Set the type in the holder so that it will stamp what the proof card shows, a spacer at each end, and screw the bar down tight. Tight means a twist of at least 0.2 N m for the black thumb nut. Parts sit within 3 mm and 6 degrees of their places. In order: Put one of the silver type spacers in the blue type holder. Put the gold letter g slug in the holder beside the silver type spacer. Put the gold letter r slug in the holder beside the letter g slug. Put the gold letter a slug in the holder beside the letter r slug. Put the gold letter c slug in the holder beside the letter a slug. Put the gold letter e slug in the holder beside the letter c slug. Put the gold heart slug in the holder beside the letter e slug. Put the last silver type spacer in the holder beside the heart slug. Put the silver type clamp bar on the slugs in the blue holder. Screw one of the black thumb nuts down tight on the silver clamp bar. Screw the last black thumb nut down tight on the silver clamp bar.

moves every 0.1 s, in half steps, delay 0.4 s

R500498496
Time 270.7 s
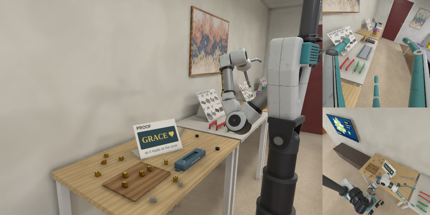C513 R639518591550530581579523443175t500404700i583548700m417548700e592573487

hold
R500496496
R497494497499498497500
R494492498498494495500
R491492496497492490500
R489488495496490488500e507504505
R487486495495488485500e508506508
R484484496494486482500e508504512
R483484495493482480500e509504510
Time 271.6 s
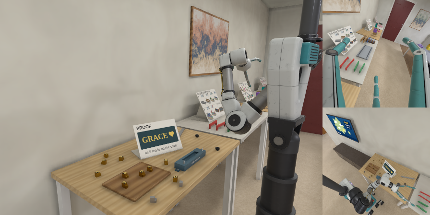C513 R639517591549530582580521444175t500404700i583548700m417548700e592573488

R478482495492480477500e509504510
R474478494493478475500e509504510
R473478493492476471500e509506510
R469476492492474466500e511506511
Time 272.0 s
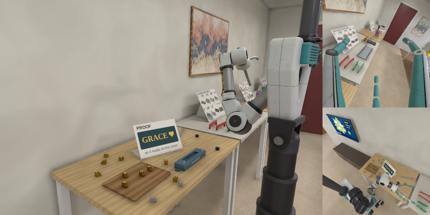C513 R636515591546528584585512449175t500404700i583548700m417548700e593573488

R464474492492470462500e510506513
R454470492493466458500e512506513
R430464497497458455500e511506515
R378454502503444451500e512506518
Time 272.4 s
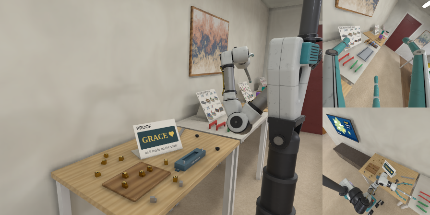C513 R631512591539525589592497461175t500404700i583548700m417548700e594574489

R316444500509426445500e511504522
R261438486517410442500e510502523
R228440457524402436500e509502525
R210448422531396430500e511502526
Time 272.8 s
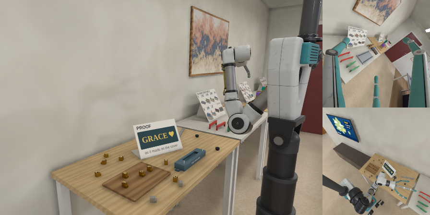C513 R621507591525521594594472481175t500404700i583548700m417548700e596575491

R201464379539394425500e512502529
R202482336547390422500e514502529
R217492293557390424500e509496536
R249480263567398432500e492480551
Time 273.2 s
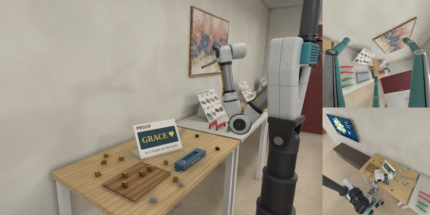C513 R580497589482510598578441521175t500404700i583548700m417548700e597575495

R289462245576410441500e474460567
R325460236584420448500e463442580
R353478232592426449500e459430585
R379514236597432449500e461422585
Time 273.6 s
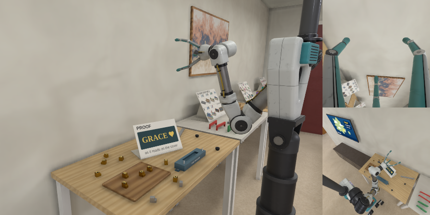C513 R527493561432506573526409532175t500404700i583548700m417548700e599575499

R403552272605442450500e474422591
R432564392599466465500e518448605
R467548534585494487500e569486611
R500522643572512508500e613514609
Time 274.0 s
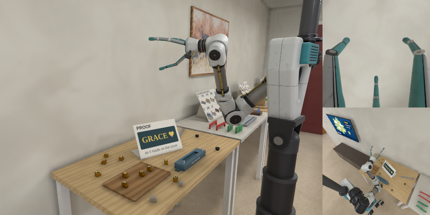C513 R496487516408505539489401487175t500404700i583548700m417548700e593567510

R527504682570520518500e638526602
R547500679573522517500e650522592
R559500661579522513500e654514583
R565508641585520505500e658506574
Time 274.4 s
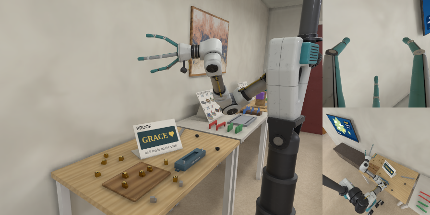C513 R485496500404505527478426436175t500404700i583548700m417548700e593558525

R568516619591518499500e660496564
R568526597594514491500e661486555
R565534572599510485500e659474550
R541516515604496484500e621466541
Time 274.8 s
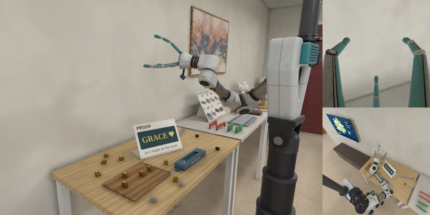C513 R493495531408483536474457414175t500404700i583548700m417548700e616561542

R498480430603476491500
R460446350600458498500
R440440300598448504500
R445454283598446504500
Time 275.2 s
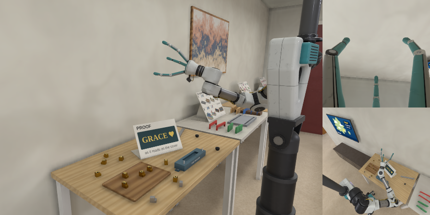C513 R504499548410469530466510407175t500404700i583548700m417548700e643559552

R456478287597446501500
R471500302598450499500e413446516
R480524321597452496500e414444510
R488546344597456495500e417442507
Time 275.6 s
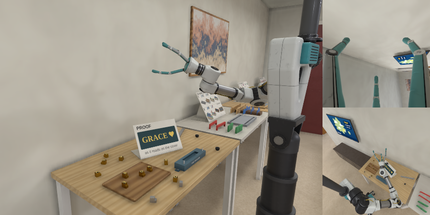C513 R499491522407464490485562423175t500404700i583548700m417548700e645552558

R493562370596458492500e420438504
R496574394593462490500e423434503
R500580422591466490500e428432501
R501584446589470489500e434430499
